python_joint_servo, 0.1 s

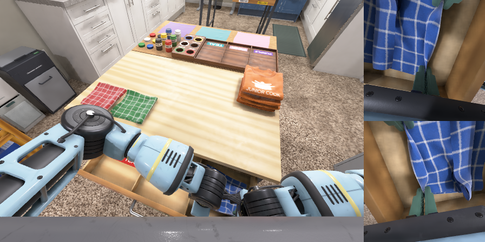R joints 86 48 -109 139 41 -81 29, 242 -182 689, 1 0 -100, 94 -35 0, 5. L joints 101 -2 -114 105 65 -74 4, 284 -66 687, 0 -1 -100, -94 35 0, 3. Torso joints 377. Base. Head 0 53. Camera 199 0 1271, 61 0 -80, 0 -100 0
right.servo_j([1.495, 0.845, -1.898, 2.427, 0.722, -1.415, 0.510])
right.gripper.move(0.005)
left.servo_j([1.762, -0.041, -1.987, 1.832, 1.139, -1.285, 0.073])
left.gripper.move(0.003)
torso.move(0.377)
base.move(0.000, 0.000, 0.000)
head.move(0.000, 0.921)

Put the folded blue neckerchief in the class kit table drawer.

right.servo_j([1.476, 0.835, -1.907, 2.431, 0.702, -1.423, 0.527])
right.gripper.move(0.001)
left.servo_j([1.755, -0.043, -1.994, 1.855, 1.126, -1.294, 0.099])
left.gripper.move(0.005)
